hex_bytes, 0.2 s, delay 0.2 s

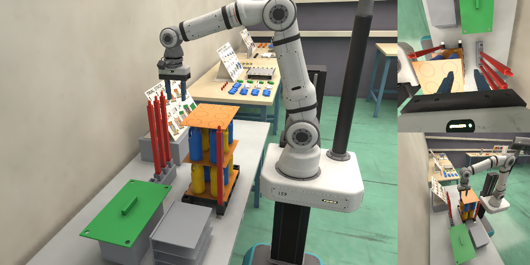R -103 372 1092, -1 100 0, -95 -1 32, 48. Base. Camera 868, -2 43 90, 100 5 0

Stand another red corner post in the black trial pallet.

77C9F57BC8098028008F5800800800
